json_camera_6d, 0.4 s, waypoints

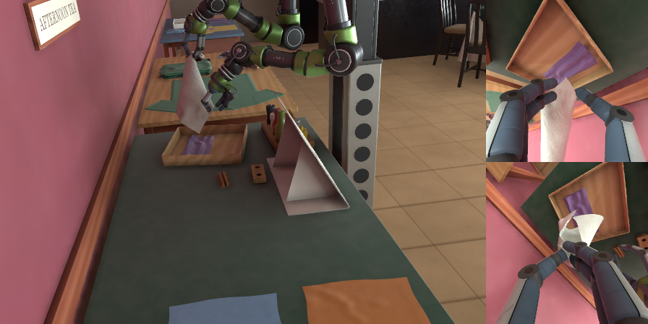R -201 -410 1762, -19 91 38, 91 31 -29, 0, tips 0 -4 146, 12 2 146, -12 4 148. L -106 -202 1679, -23 64 73, -81 30 -51, 28, tips 0 22 144, 12 -23 146, -12 -22 146. Base. Camera 743, -7 -90 -42
{"right": {"position": [-0.201, -0.410, 1.762], "rotation": [0.382, -0.285, 0.879, 0.905, 0.307, -0.294], "gripper": 0.000, "thumb": [0.000, -0.004, 0.146], "index": [0.012, 0.002, 0.146], "middle": [-0.012, 0.004, 0.148]}, "left": {"position": [-0.106, -0.202, 1.679], "rotation": [0.545, 0.710, -0.447, -0.806, 0.296, -0.513], "gripper": 0.028, "thumb": [0.000, 0.022, 0.144], "index": [0.012, -0.023, 0.146], "middle": [-0.012, -0.022, 0.146]}, "base": [0.000, 0.000, 0.000]}

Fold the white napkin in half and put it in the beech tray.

{"right": {"position": [-0.205, -0.406, 1.754], "rotation": [0.449, -0.269, 0.852, 0.871, 0.347, -0.349], "gripper": 0.000, "thumb": [0.000, 0.016, 0.134], "index": [0.012, -0.012, 0.139], "middle": [-0.012, -0.015, 0.138]}, "left": {"position": [-0.090, -0.211, 1.708], "rotation": [0.615, 0.758, -0.219, -0.672, 0.358, -0.648], "gripper": 0.034, "thumb": [0.000, 0.026, 0.146], "index": [0.012, -0.025, 0.146], "middle": [-0.012, -0.025, 0.146]}, "base": [0.000, -0.001, 0.000]}
